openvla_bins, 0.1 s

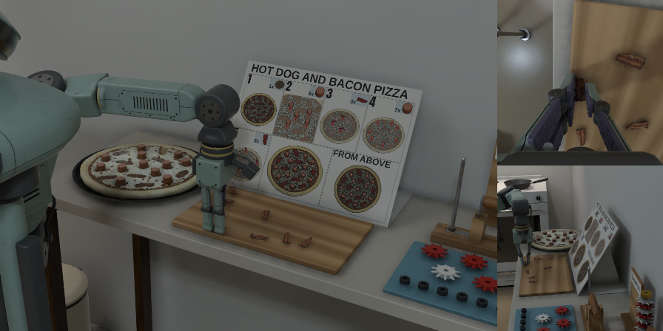R -65 112 1404, -3 91 41, 39 -37 85, 14. Camera 711, 3 -91 -41

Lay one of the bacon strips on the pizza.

126 118 127 128 126 127 21
